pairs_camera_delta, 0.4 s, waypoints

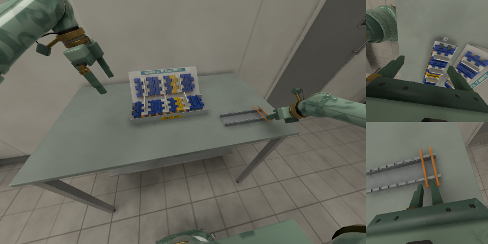R 456 -26 629, -12 16 98, 98 -14 14, 19. L -278 -147 441, 20 65 73, -19 -71 68, 110. Base. Head -11 46. Camera 1342, 0 -70 -72

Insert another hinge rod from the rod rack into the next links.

R: position x=-2 y=+23 z=+24 rotation rx=+0.1 ry=+0.1 rz=+0.0 | L: position x=+0 y=+0 z=+0 | base forward=+0 left=+0 turn_left=+0.0 | head pan=+0.1 tilt=+0.0
